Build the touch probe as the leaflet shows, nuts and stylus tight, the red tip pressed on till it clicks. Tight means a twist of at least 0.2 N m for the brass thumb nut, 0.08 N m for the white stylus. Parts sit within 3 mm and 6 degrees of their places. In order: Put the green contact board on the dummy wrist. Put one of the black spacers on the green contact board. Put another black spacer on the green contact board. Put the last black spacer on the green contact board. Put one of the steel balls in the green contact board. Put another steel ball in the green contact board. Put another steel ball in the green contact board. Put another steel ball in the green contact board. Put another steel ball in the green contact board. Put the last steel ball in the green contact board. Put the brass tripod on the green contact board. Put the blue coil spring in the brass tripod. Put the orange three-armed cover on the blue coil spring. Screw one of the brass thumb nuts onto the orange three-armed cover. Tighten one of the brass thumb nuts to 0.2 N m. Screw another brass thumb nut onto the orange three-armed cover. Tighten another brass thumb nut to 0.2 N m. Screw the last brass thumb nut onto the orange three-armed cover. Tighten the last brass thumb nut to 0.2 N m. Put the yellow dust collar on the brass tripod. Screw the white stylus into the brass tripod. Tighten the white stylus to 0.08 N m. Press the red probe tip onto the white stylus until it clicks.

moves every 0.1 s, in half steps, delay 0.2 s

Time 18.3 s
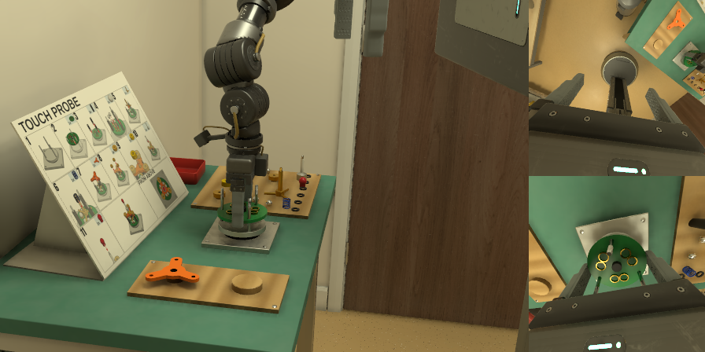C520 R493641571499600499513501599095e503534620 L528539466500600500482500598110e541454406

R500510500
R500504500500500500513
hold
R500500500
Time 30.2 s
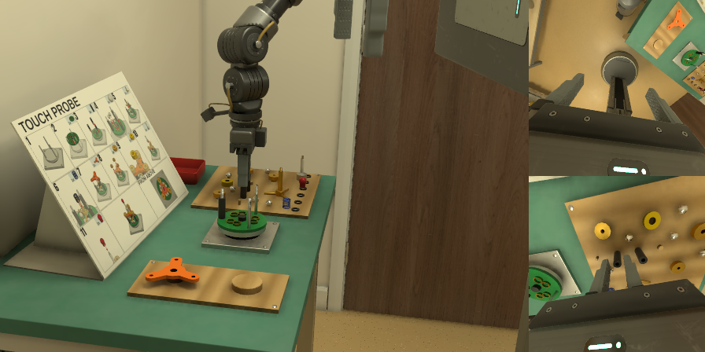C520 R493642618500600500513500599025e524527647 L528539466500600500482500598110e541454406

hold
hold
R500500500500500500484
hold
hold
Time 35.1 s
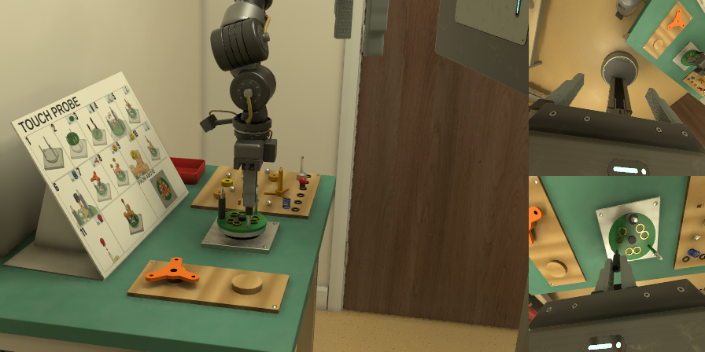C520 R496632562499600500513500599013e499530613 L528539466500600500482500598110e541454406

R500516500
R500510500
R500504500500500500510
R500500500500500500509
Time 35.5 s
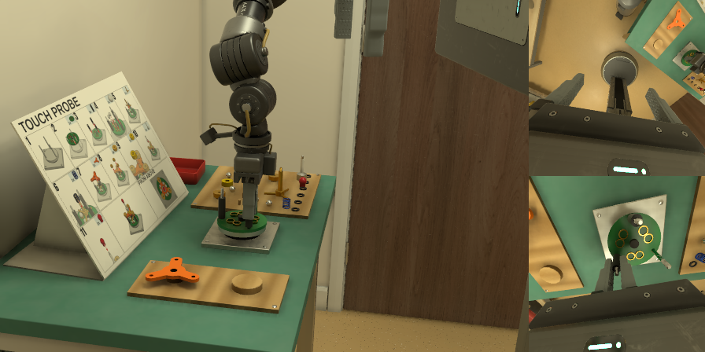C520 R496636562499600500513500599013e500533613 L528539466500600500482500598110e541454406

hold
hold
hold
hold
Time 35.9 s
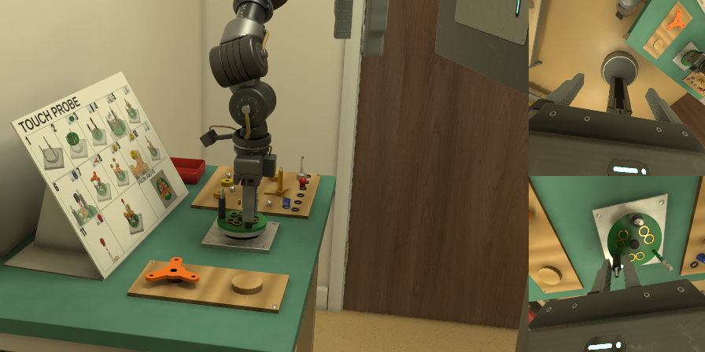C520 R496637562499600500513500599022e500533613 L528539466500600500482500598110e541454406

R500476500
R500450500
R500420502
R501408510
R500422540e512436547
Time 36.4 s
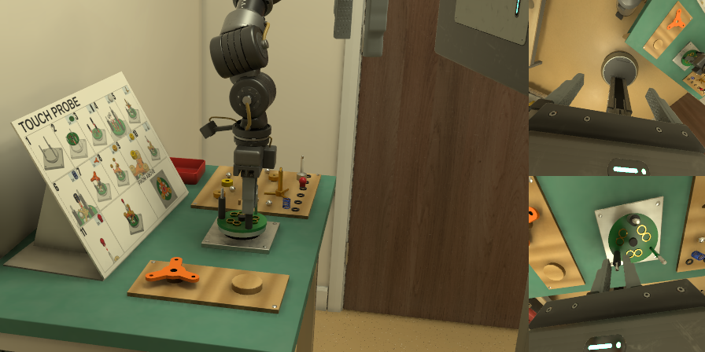C520 R496629562499600500513500599022e499528614 L528539466500600500482500598110e541454406

R499452574e533454571
R499490602500500498500e552480588
R498516613e562498591
R498530615
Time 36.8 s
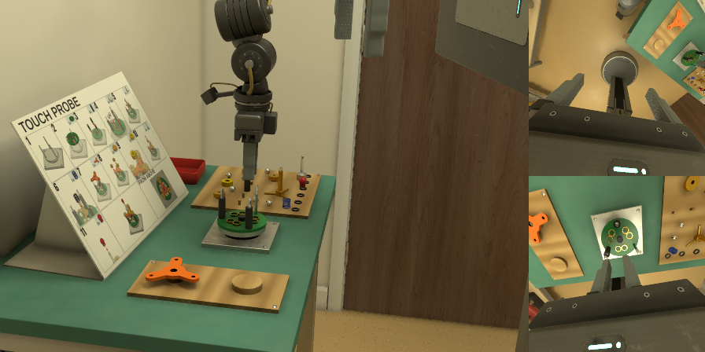C520 R496618573499600500513500599022e504519626 L528539465500600500482500598110e541454406

R498532615
R498530611
R500532610
R498530611
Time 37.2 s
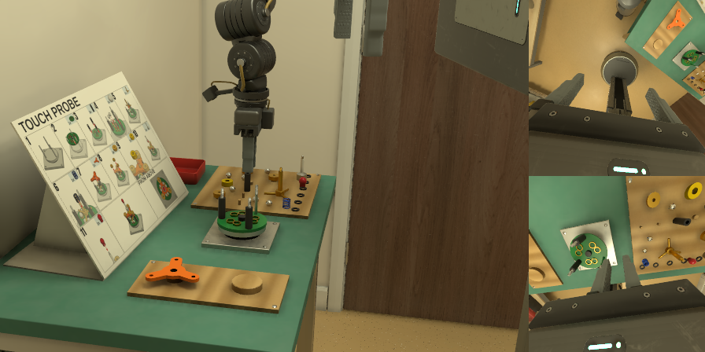C520 R496624595500600499513501599022e517520642 L528539466500600500482500598110e541454406

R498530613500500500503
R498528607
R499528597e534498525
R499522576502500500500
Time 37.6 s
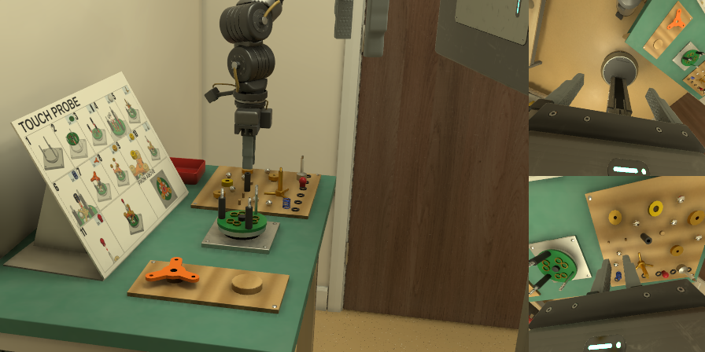C520 R495630616500600499513501599023e528521651 L528538466500600500482500598110e541454406

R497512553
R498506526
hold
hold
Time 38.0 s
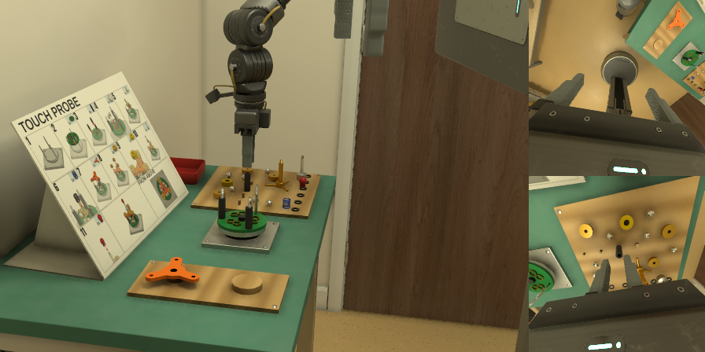C520 R495633628500600500513500599025e531521653 L528539466500600500482500598110e541454406

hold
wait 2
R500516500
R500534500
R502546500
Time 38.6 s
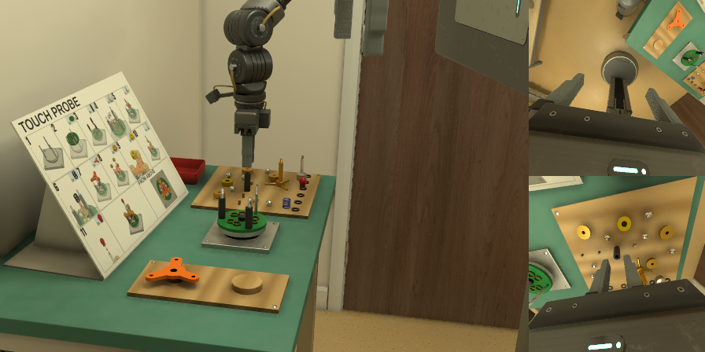C520 R495633628500600500513500599025e531521653 L528539466500600500482500598110e541454406

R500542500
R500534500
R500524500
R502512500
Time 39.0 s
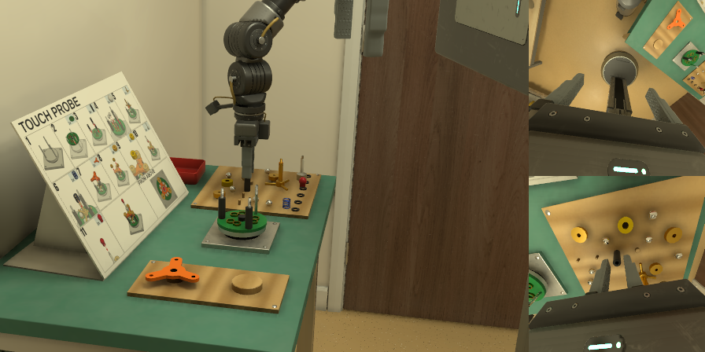C520 R495641628500600500513500599025e528525650 L528539466500600500482500598110e541454406

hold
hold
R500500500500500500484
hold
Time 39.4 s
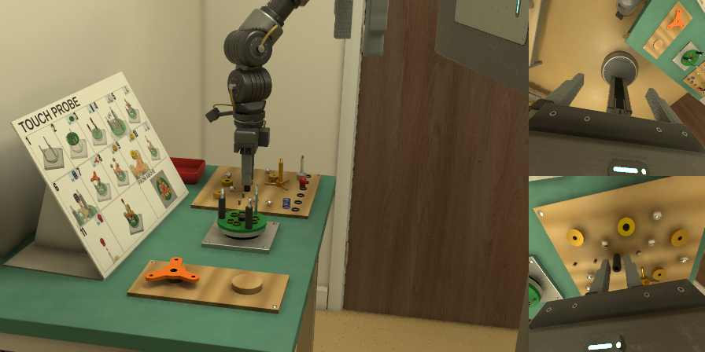C520 R495643628500600500513500599025e528526650 L528539466500600500482500598110e541454406

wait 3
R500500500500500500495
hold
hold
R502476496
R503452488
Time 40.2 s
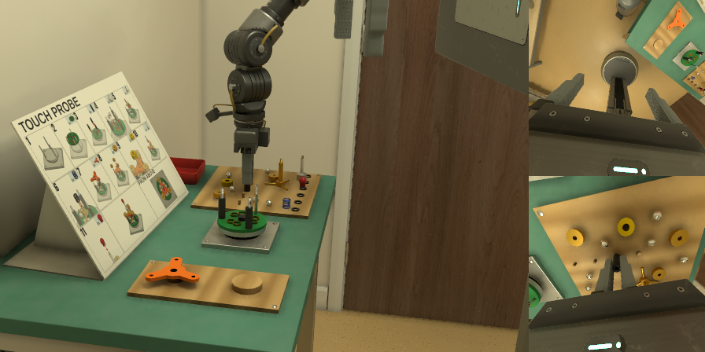C520 R495643628500600500513500599013e528526650 L528539466500600500482500598110e541454406

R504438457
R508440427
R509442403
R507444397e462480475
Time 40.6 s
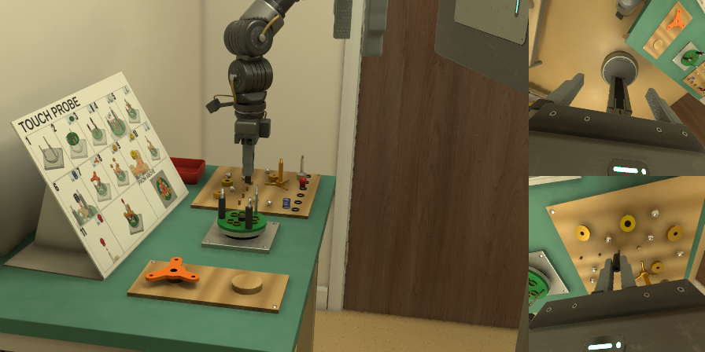C520 R495635623500600500513500599013e529522651 L528538466500600500482500598110e541454406

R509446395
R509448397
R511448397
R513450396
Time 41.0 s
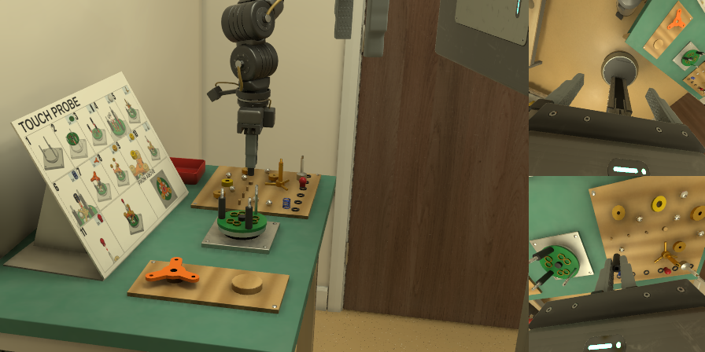C520 R497624604500600500513500599013e521519646 L528539466500600500482500598110e541454406

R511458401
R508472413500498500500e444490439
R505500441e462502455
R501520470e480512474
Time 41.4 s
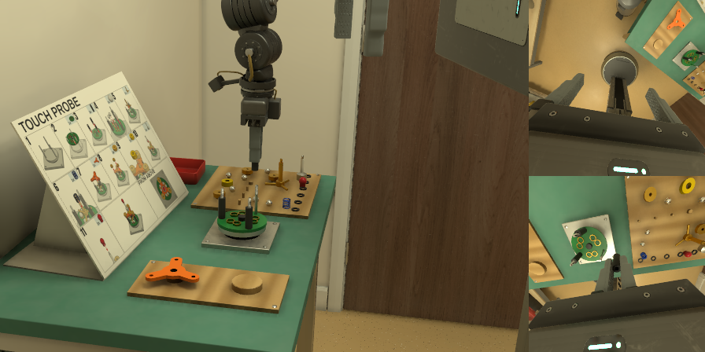C520 R499616585500600500513500599013e510517635 L528538466500600500482500598110e541454406

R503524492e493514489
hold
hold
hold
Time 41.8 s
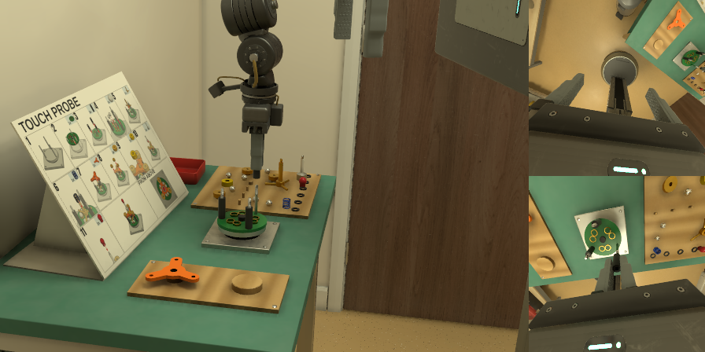C520 R500618579500600500512500599013e507519631 L528539466500600500482500598110e541454406

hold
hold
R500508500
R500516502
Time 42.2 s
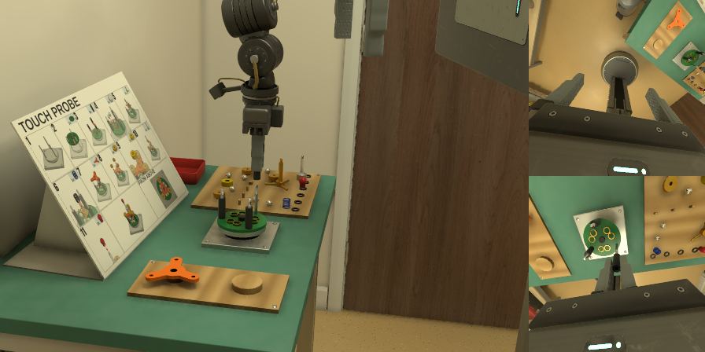C520 R500618579500600500512500599013e508519631 L528539466500600500482500598110e541454406

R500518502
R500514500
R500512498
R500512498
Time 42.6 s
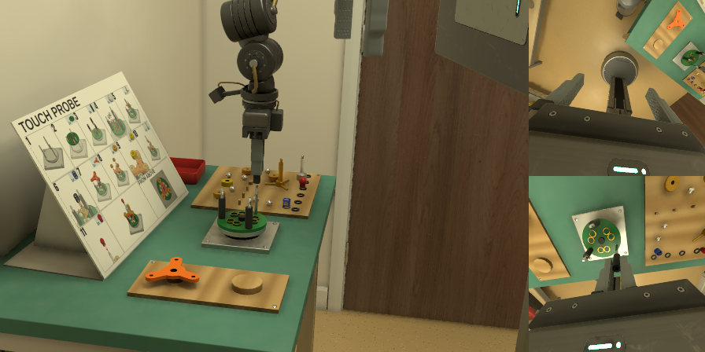C520 R500621579500600500512500599013e508521631 L528539466500600500482500598110e541454406

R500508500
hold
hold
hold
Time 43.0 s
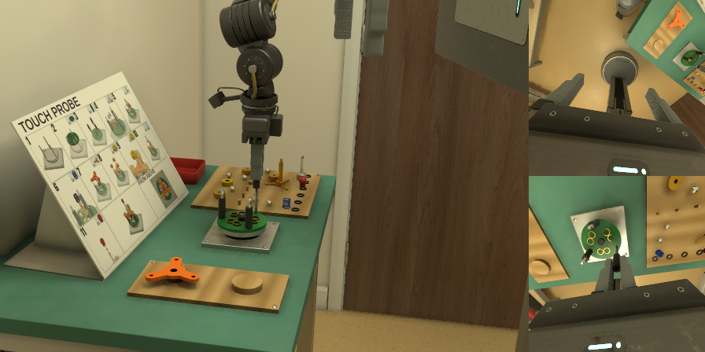C520 R500623579500600500512500599013e508522630 L528539466500600500482500598110e541454406

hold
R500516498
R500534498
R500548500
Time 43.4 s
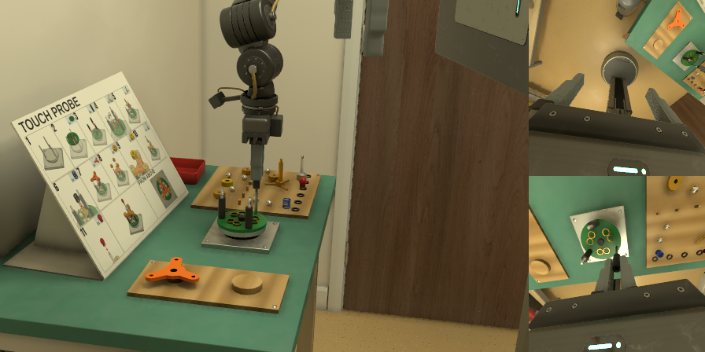C520 R500623579500600500512500599013e508522630 L528539466500600500482500598110e541454406

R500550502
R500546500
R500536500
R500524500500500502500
